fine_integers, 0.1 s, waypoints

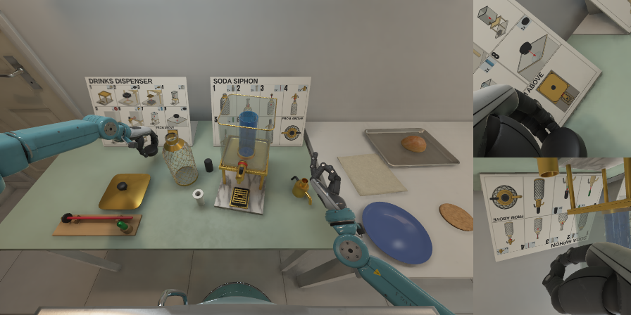R 450 -278 990, 72 -43 55, 65 71 -28, 0, tips 33 78 94, 29 110 121, 5 40 64. L 635 355 838, 0 0 -100, -97 26 0, 48, tips 16 -13 125, 21 -77 126, 4 -76 126. Base. Head 0 50. Camera 141 0 1371, 64 0 -77, 0 -100 0
44953,-27835,99021,1037,10186,-8115,0,3291,7818,9418,2861,10967,12117,508,3984,6404,63548,35544,83784,19119,-24927,-61,4849,1562,-1294,12450,2141,-7702,12555,406,-7583,12578,0,0,0,-3,8736

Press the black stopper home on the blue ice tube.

44969,-27781,99037,1010,10199,-8146,0,3290,7813,9414,2889,10989,12101,505,3986,6394,63554,35542,83788,19097,-24968,42,3477,1645,-3347,12149,2029,-6373,12346,387,-6762,12413,-26,59,0,-3,8741
